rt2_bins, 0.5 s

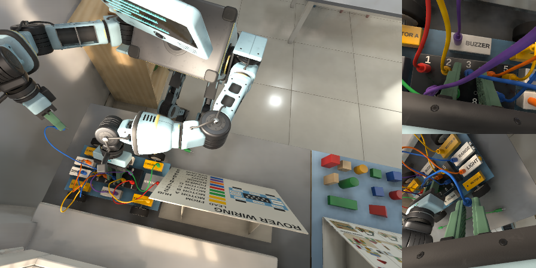R 590 -227 962, 18 27 -95, -27 -91 -31, 12. L 664 -55 804, 52 3 -85, 5 -100 0, 25. Base. Camera 713 252 1565, -38 -9 -92, -34 94 5

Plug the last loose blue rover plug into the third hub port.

0 128 128 128 128 128 128 255 126 128 135 128 128 128 211 128 128 128
